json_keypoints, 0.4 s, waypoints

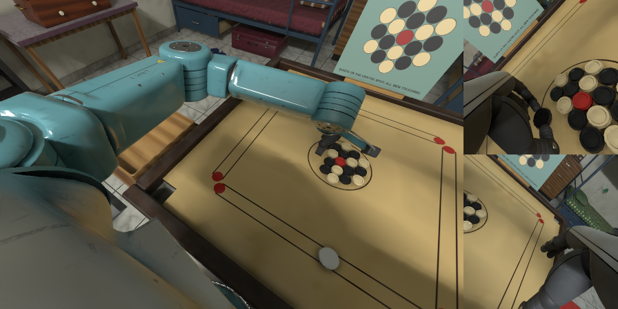R 526 -212 870, 0 0 -100, 100 0 0, 96, tips 15 -12 123, 21 106 124, 4 106 125. L 632 81 736, 0 0 -100, -100 -9 0, 14, tips 17 -26 106, 17 -67 108, 6 -44 65. Camera 222 49 1143, 44 40 -81, 67 -74 0
{"right": {"points": [526.5, -211.8, 990.5, 468.5, -211.7, 870.5, 584.5, -211.7, 870.5], "thumb": [15.0, -11.9, 123.1], "index": [21.2, 105.6, 124.3], "middle": [4.0, 106.1, 125.3]}, "left": {"points": [631.7, 80.5, 856.2, 614.8, 79.2, 736.2, 648.8, 82.1, 736.3], "thumb": [17.3, -26.2, 106.3], "index": [17.2, -66.8, 107.8], "middle": [6.4, -43.8, 64.9]}}

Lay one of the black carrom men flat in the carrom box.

{"right": {"points": [526.5, -211.5, 990.4, 468.4, -211.5, 870.4, 584.4, -211.6, 870.4]}, "left": {"points": [566.7, 215.4, 891.0, 551.7, 215.8, 771.0, 581.8, 215.5, 771.0], "thumb": [17.0, -28.1, 105.2], "index": [17.3, -62.5, 106.4], "middle": [6.4, -43.8, 64.8]}}
